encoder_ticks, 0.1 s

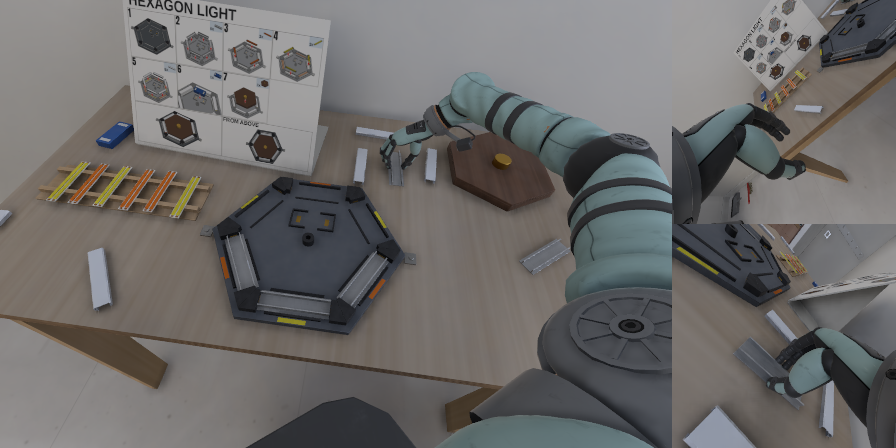R joints 53 73 -52 58 149 -75 -56, 549 -451 14, 3 5 -100, 53 84 5, 20, tips 12 23 105, 18 55 106, 4 56 105. L joints 14 60 24 139 115 -113 50, 371 300 171, 4 -2 -100, -87 50 -5, 41, tips 12 -12 104, 18 -66 106, 4 -66 105. Torso joints 229. Base. Head -28 45. Camera 137 -39 495, 52 -33 -79, -46 -88 7
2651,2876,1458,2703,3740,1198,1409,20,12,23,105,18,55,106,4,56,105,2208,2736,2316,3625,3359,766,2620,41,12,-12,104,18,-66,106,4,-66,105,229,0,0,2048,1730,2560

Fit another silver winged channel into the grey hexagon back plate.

2654,2887,1460,2718,3740,1196,1421,5,13,29,103,18,50,104,4,54,104,2208,2736,2317,3626,3360,766,2620,42,12,-12,104,18,-66,106,4,-67,105,229,0,0,2048,1731,2559
